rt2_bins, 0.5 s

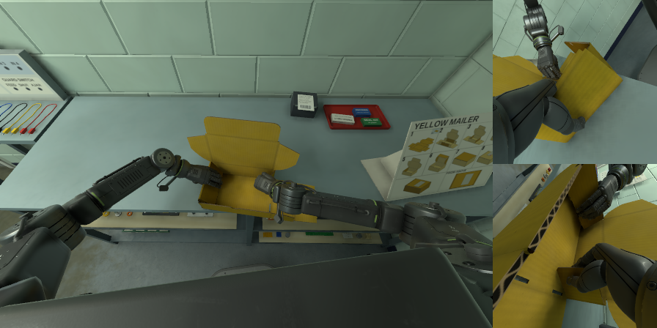R 427 -118 832, 44 -27 -86, 56 83 4, 0, tips 13 33 104, 18 43 106, 5 42 103, -10 40 101, -23 40 92. L 462 93 825, 14 -23 -96, 33 93 -17, 43, tips 13 -25 103, 17 -81 106, 3 -80 105, -10 -76 102, -23 -78 90. Base. Head -7 56. Camera 118 -9 1459, 55 -7 -83, -12 -99 0

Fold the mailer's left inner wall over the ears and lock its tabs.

0 128 128 128 128 128 128 255 128 128 128 128 128 128 128 128 128 128 128 128 128 128 128 129 128 135 128 128 128 185 129 122 127 128 133 128 128 132 128 128 130 128 128 129 129 128 128 128 128 128
